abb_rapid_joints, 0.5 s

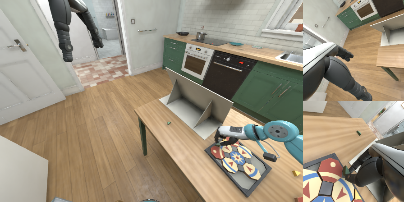R joints 31 56 -29 105 82 -65 -37, 457 -276 46, 0 0 -100, 48 88 0, 0, tips 15 35 124, 17 55 125, 7 45 63. L joints 122 50 -56 114 92 -115 61, 401 236 468, 0 0 -100, -100 0 0, 96, tips 15 12 123, 21 -106 124, 4 -106 125. Torso joints 298. Base. Camera 154 16 541, 73 14 -67, 19 -98 0
T_ROB_R: MoveAbsJ [31.3,56.5,-28.9,104.6,81.6,-65.4,-36.9], vmax, fine, tool0;
T_ROB_R: g_MoveTo 0.0;
T_ROB_R: Set_thumb [15.2,35.4,123.9];
T_ROB_R: Set_index [16.6,54.9,125.1];
T_ROB_R: Set_middle [6.5,44.9,62.7];
T_ROB_L: MoveAbsJ [122.4,50.4,-56.3,113.6,92.4,-115.3,61.4], vmax, fine, tool0;
T_ROB_L: g_MoveTo 96.0;
T_ROB_L: Set_thumb [15.2,12.0,123.1];
T_ROB_L: Set_index [21.2,-105.7,124.2];
T_ROB_L: Set_middle [4.1,-106.2,125.3];
Set_torso [298.5];
Set_base [0.0,0.0,0.0];

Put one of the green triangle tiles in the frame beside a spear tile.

T_ROB_R: MoveAbsJ [30.8,56.3,-29.0,104.0,81.0,-64.8,-36.7], vmax, fine, tool0;
T_ROB_R: Set_thumb [16.2,41.9,121.9];
T_ROB_R: Set_index [16.6,48.9,123.1];
T_ROB_R: Set_middle [6.5,44.9,63.0];
Set_base [-0.1,-0.2,0.0];
